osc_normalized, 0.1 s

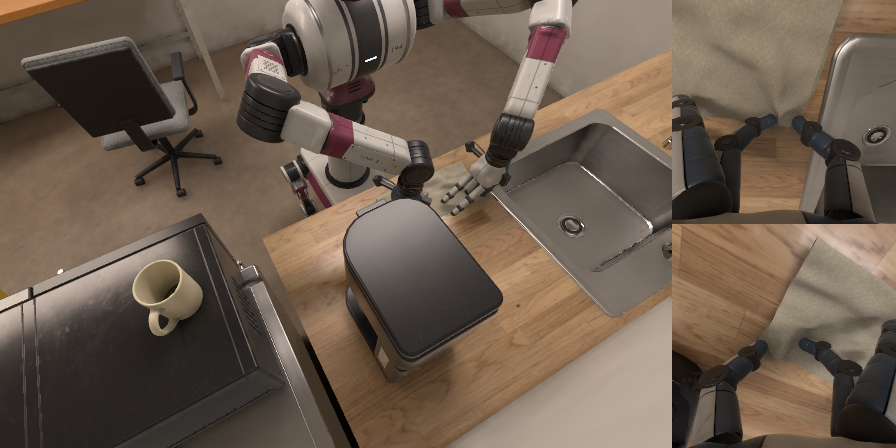R 528 -94 929, 1 -1 -100, -53 85 -1, 35, tips 0 -28 145, 23 102 129, 0 25 146, -23 102 129. L 561 136 929, 0 -1 -100, 4 100 -1, 17, tips 0 18 145, 23 -99 133, 0 -16 147, -23 -99 132. Camera 886 -437 1723, -47 20 -86, 46 88 -5

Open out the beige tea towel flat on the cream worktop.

[0.001, 0.003, 0.081, -0.001, 0.000, 0.007, 0.45, 0.000, 0.000, 0.000, 0.000, 0.000, 0.000, 0.000, 0.000, 0.000, 0.000, 0.000, 0.000, -0.002, -0.002, 0.081, -0.002, 0.000, -0.014, 0.71, 0.000, 0.020, 0.006, 0.000, 0.000, 0.000, 0.000, -0.024, 0.005, 0.000, -0.009, -0.009]
